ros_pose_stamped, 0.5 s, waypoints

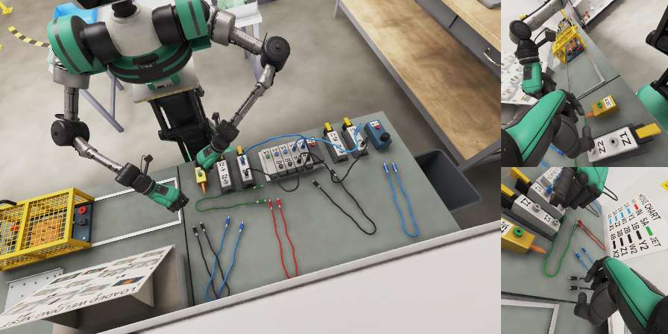R 521 -51 129, 25 -9 -97, 35 94 0, 11, tips 18 28 106, 18 66 108, 6 43 74, -10 40 66, -22 40 59. L 392 110 143, 0 0 -100, -12 99 0, 12, tips 17 -28 107, 17 -66 108, 7 -43 74, -10 -40 66, -21 -39 60. Base. Camera 888 234 992, -46 3 -89, 25 96 -9
right_pose: {position: {x: 0.5209, y: -0.0512, z: 0.1288}, orientation: {x: 0.175, y: 0.976, z: -0.023, w: 0.130}}
right_gripper: {position: 0.0112}
right_thumb: {thumb_x: 0.0179, thumb_y: 0.0284, thumb_z: 0.1062}
right_index: {index_x: 0.0176, index_y: 0.0658, index_z: 0.1077}
right_middle: {middle_x: 0.0064, middle_y: 0.0433, middle_z: 0.0742}
right_ring: {ring_x: -0.0104, ring_y: 0.0399, ring_z: 0.0658}
right_little: {little_x: -0.0217, little_y: 0.0395, little_z: 0.0590}
left_pose: {position: {x: 0.3922, y: 0.1104, z: 0.1427}, orientation: {x: -0.059, y: 0.998, z: -0.002, w: 0.000}}
left_gripper: {position: 0.0115}
left_thumb: {thumb_x: 0.0174, thumb_y: -0.0281, thumb_z: 0.1069}
left_index: {index_x: 0.0175, index_y: -0.0658, index_z: 0.1078}
left_middle: {middle_x: 0.0067, middle_y: -0.0435, middle_z: 0.0738}
left_ring: {ring_x: -0.0102, ring_y: -0.0405, ring_z: 0.0656}
left_little: {little_x: -0.0214, little_y: -0.0387, little_z: 0.0597}
base: {forward: 0.0000, left: 0.0000, turn_left: 0.000}

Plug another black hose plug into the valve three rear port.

right_pose: {position: {x: 0.5205, y: -0.0512, z: 0.1283}, orientation: {x: 0.176, y: 0.976, z: -0.023, w: 0.130}}
right_gripper: {position: 0.0119}
right_thumb: {thumb_x: 0.0174, thumb_y: 0.0276, thumb_z: 0.1063}
right_index: {index_x: 0.0172, index_y: 0.0662, index_z: 0.1076}
right_middle: {middle_x: 0.0064, middle_y: 0.0440, middle_z: 0.0726}
right_ring: {ring_x: -0.0104, ring_y: 0.0398, ring_z: 0.0658}
right_little: {little_x: -0.0215, little_y: 0.0395, little_z: 0.0587}
left_pose: {position: {x: 0.3922, y: 0.1104, z: 0.1447}, orientation: {x: -0.059, y: 0.998, z: -0.002, w: 0.000}}
left_gripper: {position: 0.0117}
left_thumb: {thumb_x: 0.0173, thumb_y: -0.0282, thumb_z: 0.1069}
left_index: {index_x: 0.0172, index_y: -0.0666, index_z: 0.1076}
left_middle: {middle_x: 0.0067, middle_y: -0.0435, middle_z: 0.0739}
left_ring: {ring_x: -0.0103, ring_y: -0.0406, ring_z: 0.0653}
left_little: {little_x: -0.0210, little_y: -0.0394, little_z: 0.0589}
base: {forward: -0.0001, left: -0.0006, turn_left: 0.000}
